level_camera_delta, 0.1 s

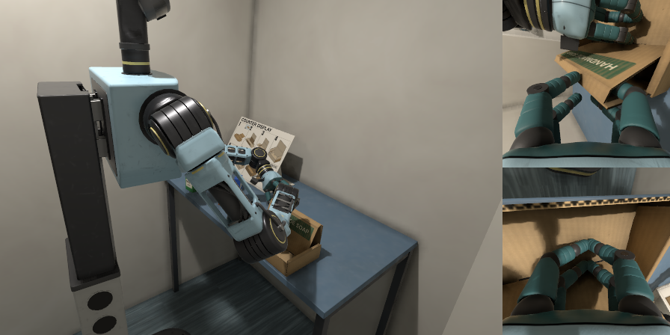R 101 640 869, -14 95 27, -58 -29 76, 0, tips 18 -2 128, 19 6 131, -19 6 131, -19 -3 130. L 152 538 956, 46 48 -74, -38 87 33, 18, tips 19 18 130, 19 -16 130, -19 -14 130, -19 14 130. Base. Camera 1457, 2 39 92, 100 -6 0

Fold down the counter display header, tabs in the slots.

R499506500500500500500t500528479i500457459m500457460r500541460 L492504513503497492550t500522501i500474500m500479501r500520502 B500500500
